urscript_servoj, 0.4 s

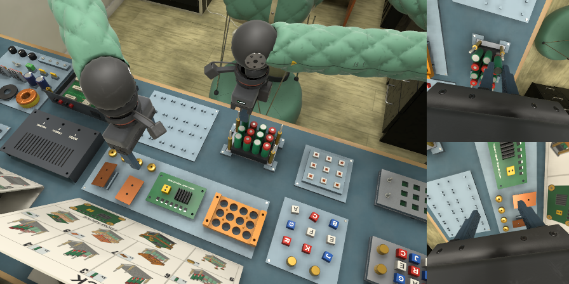R joints 122 21 -127 84 -53 69 -44, 879 -57 106, 0 9 -100, 100 1 0, 78. L joints 101 42 -90 113 99 -93 161, 698 122 99, 1 0 -100, -100 0 -1, 17. Torso joints 454. Base. Camera 1134 222 698, -47 -21 -86, -38 93 -1
servoj([2.1274, 0.3737, -2.2109, 1.4623, -0.9244, 1.1956, -0.7709]) # right
rq_move(75) # right
servoj([1.7653, 0.7377, -1.5792, 1.9704, 1.7345, -1.6245, 2.8110]) # left
rq_move(216) # left
set_torso([0.454])
set_base([0.000, 0.000, 0.0000])

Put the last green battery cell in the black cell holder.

servoj([2.0542, 0.3339, -2.2006, 1.3280, -0.9986, 1.2734, -0.8171]) # right
servoj([1.7565, 0.7371, -1.5840, 1.9729, 1.7243, -1.6167, 2.8135]) # left
rq_move(255) # left
set_torso([0.456])
set_base([0.000, 0.000, 0.0002])
